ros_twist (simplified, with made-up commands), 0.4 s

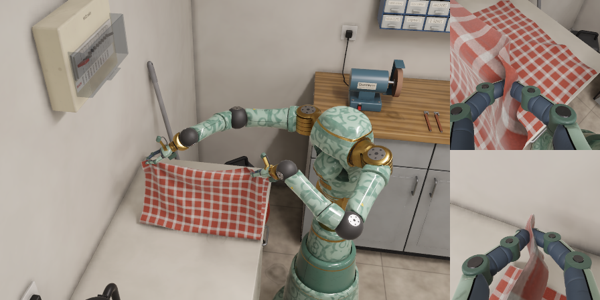R 628 -358 1146, 85 -28 -44, -32 -95 0, 0, tips 0 -1 96, 0 6 98. L 348 -87 1145, 3 -83 -55, -100 -4 0, 0, tips 0 -7 94, 0 -13 96. Camera 1179 923 2169, -46 -67 -58, -82 57 -1

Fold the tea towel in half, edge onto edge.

right_twist: {linear: {x: -0.107, y: -0.105, z: -0.158}, angular: {x: 0.13, y: 0.36, z: -0.12}}
right_gripper: {position: 0.000}
right_thumb: {thumb_x: 0.000, thumb_y: 0.000, thumb_z: 0.000}
right_index: {index_x: 0.000, index_y: 0.000, index_z: 0.000}
left_twist: {linear: {x: -0.104, y: -0.109, z: -0.158}, angular: {x: 0.16, y: 0.00, z: -0.08}}
left_gripper: {position: 0.000}
left_thumb: {thumb_x: 0.000, thumb_y: 0.000, thumb_z: 0.000}
left_index: {index_x: 0.000, index_y: 0.000, index_z: 0.000}
